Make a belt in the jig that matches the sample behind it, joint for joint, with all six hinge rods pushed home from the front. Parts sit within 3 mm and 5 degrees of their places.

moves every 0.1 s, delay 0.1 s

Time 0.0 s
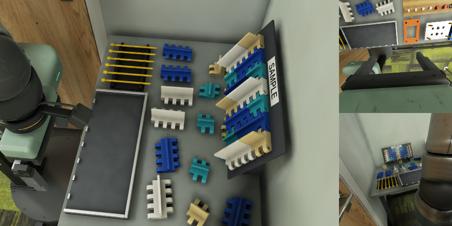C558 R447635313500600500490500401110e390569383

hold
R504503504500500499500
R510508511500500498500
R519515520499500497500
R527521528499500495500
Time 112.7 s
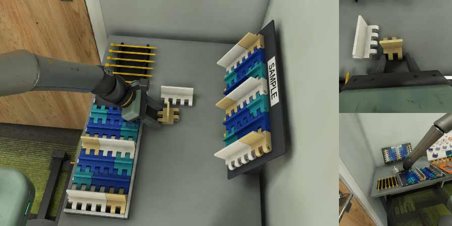C558 R491717383565576499499500400052e411610333

R500496500
R500486500
R501475500501503502500
R502467500504509504500
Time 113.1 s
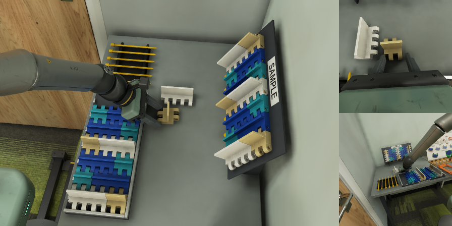C558 R491715383565576499499500400052e410609332

R503471501506516507500
R503485501508522510500
R504498501510526512500
R504501501510528512500
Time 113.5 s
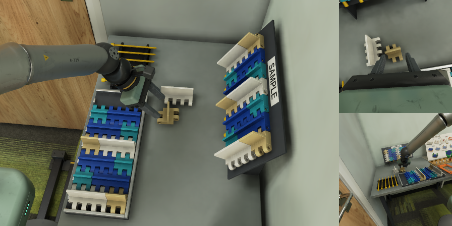C558 R492703384555583492475507403052e411608328

R504500501510528511500
R504501501510527511500
R504501501510528511500
R504501501510528510500
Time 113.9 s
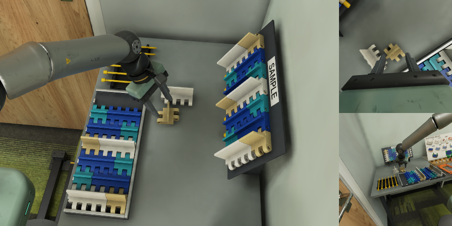C558 R493704384535593487436513424052e418613330

R504501501510528509500
R504500501509528509500
R505501500509528509500e517511496
R504501500509527509500
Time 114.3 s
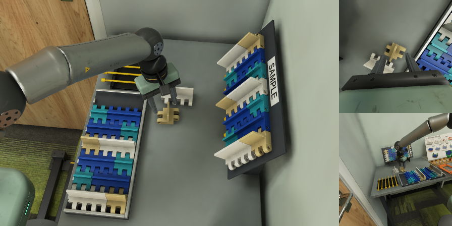C558 R495704385515598490408510461052e425618330

R503501500508524507500
R502501501505518505500
R502500500503511503500
hold
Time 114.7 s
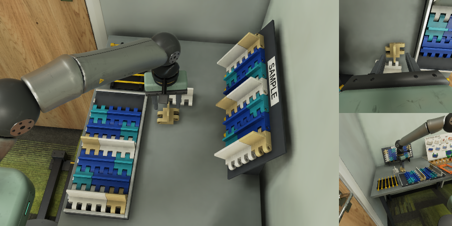C558 R497704385501600499400501499052e430622329

R500500500501501501500
hold
hold
hold
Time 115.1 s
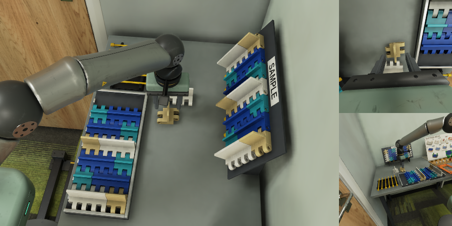C558 R497704385500600500400500501052e430622328

hold
R500509500500500499469
R501518499
R501517499500501500500
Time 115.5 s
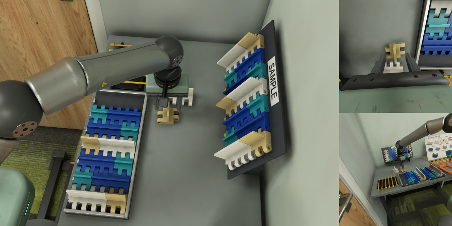C558 R497708385500600500400500501023e431623329

R501510499
R500505500
hold
hold
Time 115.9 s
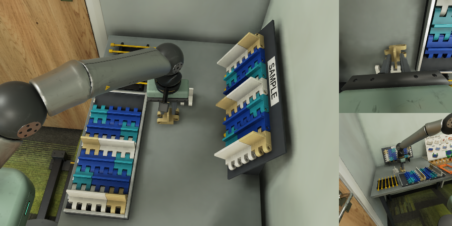C558 R497711384500600500400500502021e431623329

hold
R500500500500500500478
hold
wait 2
R500494500
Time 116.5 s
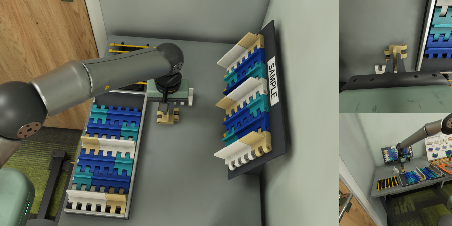C558 R497711384500600500400500502005e431623329

R500484500
R497476501500495500500
R491473503500485500500
R486477505500476500500
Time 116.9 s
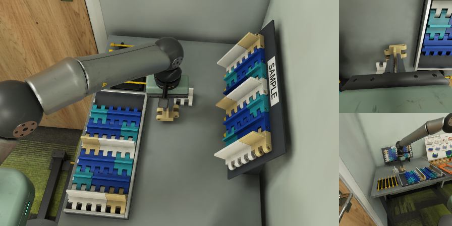C558 R496704385500600500400500496005e429620328

R483485506499471500500
R482492507499469500500
R482494507500469501500
R482493507500469501500
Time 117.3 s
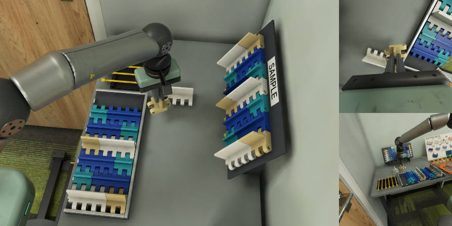C558 R488697388501600500412501453005e426616326

R482493507500469500500
R481493507500468500500e497494493
R482493507500468501500
R483493507500469501500
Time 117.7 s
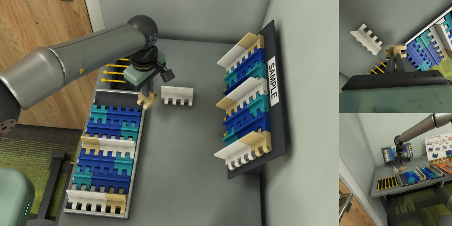C558 R481695390500600500440500420005e424614323

R481494508500469500500
R484504506500474500500
R489519504500482500500
R495525502500489500500
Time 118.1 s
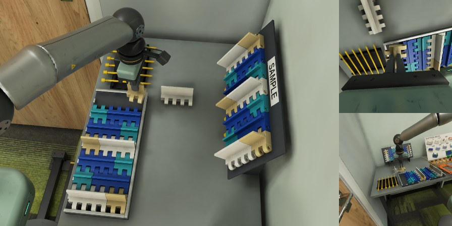C558 R473693393500600500481500402005e423613322

R498518501
R499510500
hold
hold
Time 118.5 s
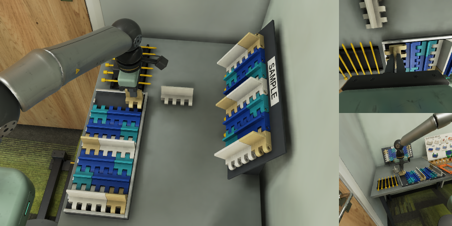C558 R472702394500600500491500400005e424614323

hold
R501501500
R501503500
R500505500
R500506500
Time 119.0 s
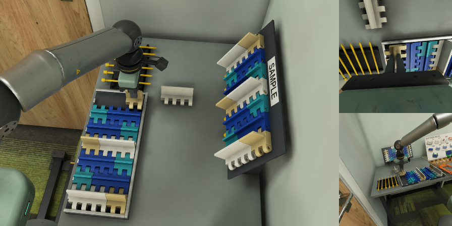C558 R472702394500600500490500400005e424614323

R500506500
R500506500
R500505500
R500505500
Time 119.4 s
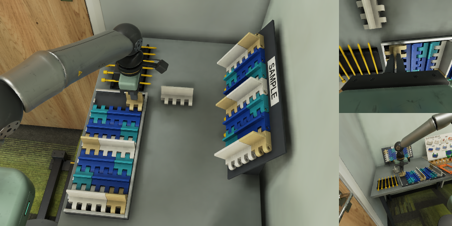C558 R472705394500600500490500400005e425615323

R500506500
R500506500
R500505500
hold
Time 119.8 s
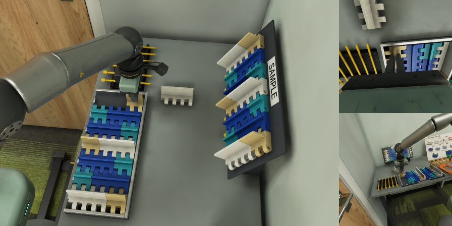C558 R472708394500600500490500400005e426616324

hold
R500501500500500500517
hold
hold
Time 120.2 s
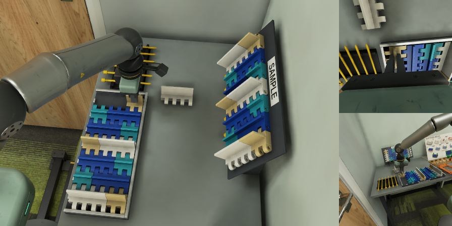C558 R472708394500600500490500400019e426616324

hold
R500497500
R500488500
R503478501
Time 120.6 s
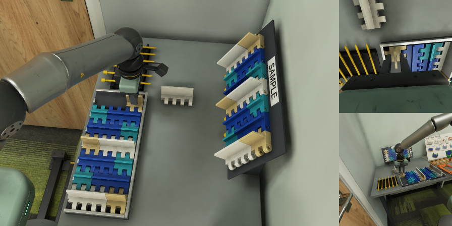C558 R472706394500600500490500400022e425615323

R512473503
R524476507
R538492511500499500500e522525512
R547509514e530538518
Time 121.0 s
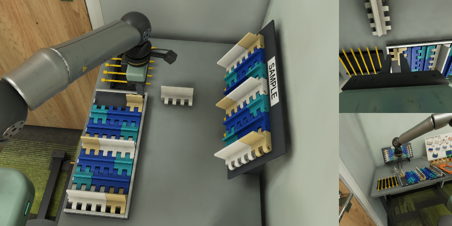C558 R480697396500600500490500400022e426616324

R549516514
R544515514
R534512510
R523508507
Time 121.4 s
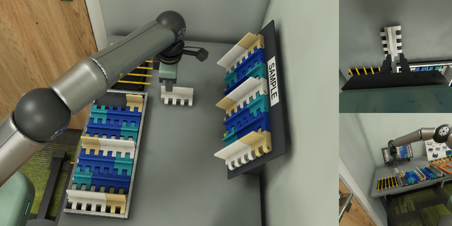C558 R500703402500600500491500400022e439635334

R511503504
hold
R501500500
hold
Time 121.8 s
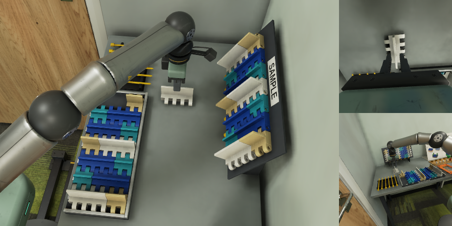C558 R504704403500600500491500400022e441643338

hold
hold
R499509500
R499518500
R500517500
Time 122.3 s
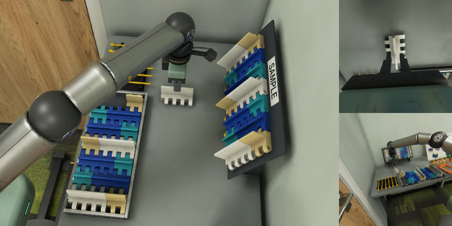C558 R504706404500600500491500400022e441643338

R500511500
R500505500
R500502500
hold
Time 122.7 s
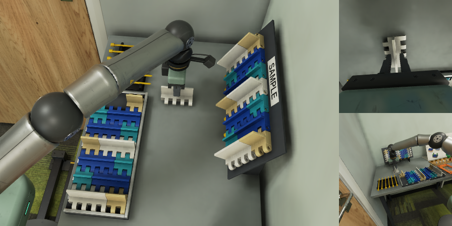C558 R504711404500600500491500400022e442644338

hold
R500500500500499500478
hold
hold
hold
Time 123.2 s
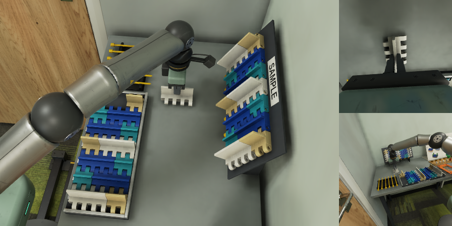C558 R504711404500600500492500400005e442644338

R500494500
R500484500
R498471500
R494458499
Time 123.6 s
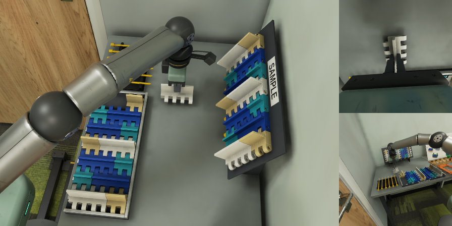C558 R504706403500600500492500400005e442643338

R481458498
R464471495
R452482492
R447487492500501501500e473457475
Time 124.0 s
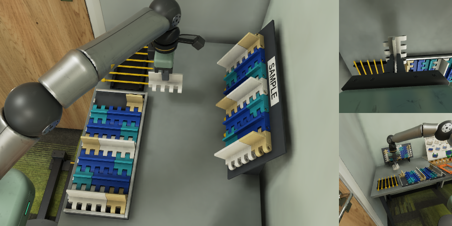C558 R493691402501600500492500400005e435631334

R446489493e473463477
R447490492e470467481
R446492492e468471483
R446495492e468474484
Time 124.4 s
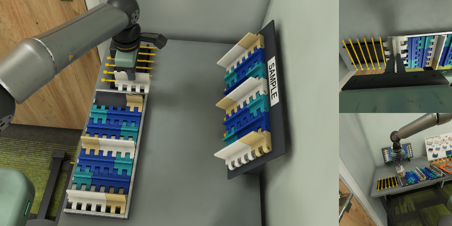C558 R465687398500600500491500400005e419610322

R456508494e477483490
R473528497e492495498
R489538499e504503504
R497532499e507505505
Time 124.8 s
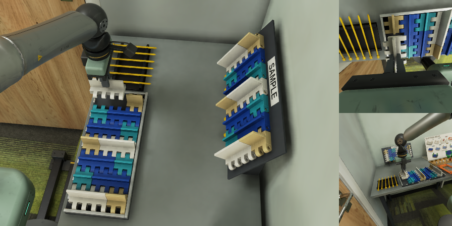C558 R453694396500600500491500400005e413606320

R499520500e506504503
R500508500
R500501500
hold
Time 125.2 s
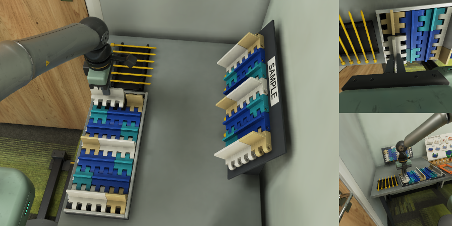C558 R452702396500600500491500400005e415607321

hold
R501501500
R503503500
R504504500
R503504499
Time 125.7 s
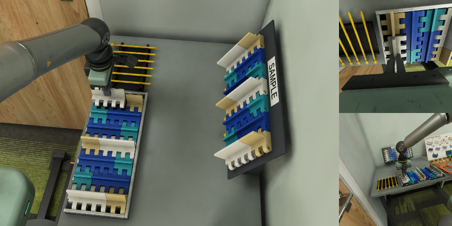C558 R453703396500600500491500400005e416608321

R502505499
R500505500
R500505501
R500505500
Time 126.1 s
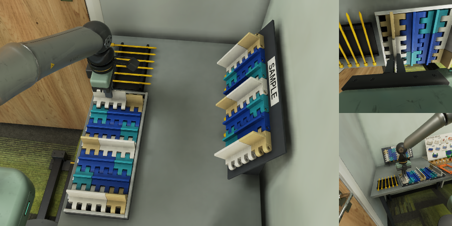C558 R453705396500600500491500400005e417609322

R500506500
R500505500
R500505500
R500504500
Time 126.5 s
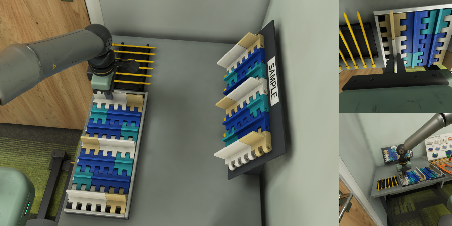C558 R453708396500600500491500400005e417609323

hold
hold
R500500500500501500517
hold
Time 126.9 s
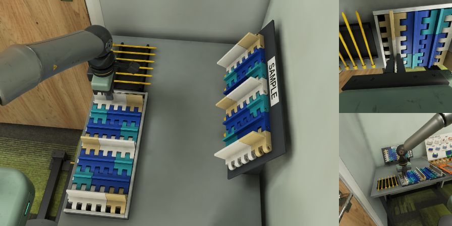C558 R453708396500600500491500400008e417609323

R499500500500500500500
hold
R500497500
R500487500
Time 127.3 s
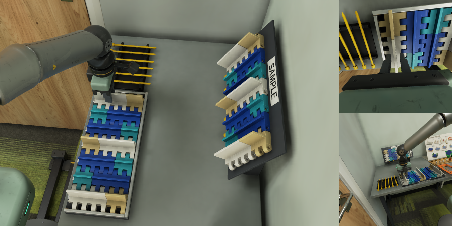C558 R453708396500600500490500400022e417609323

R500478504500500499500
R499472514500500495500
R497476526501501491500
R494492539501501487500
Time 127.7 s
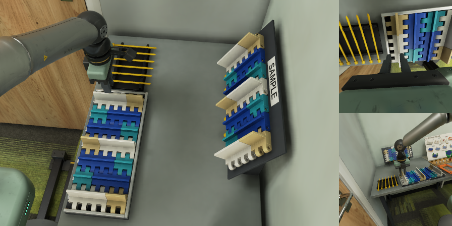C558 R453697402507600501490502401022e413607324

R494507549501501483500
R494514554502501482500
R494513553502501481500
R494514553502501481500e487523543
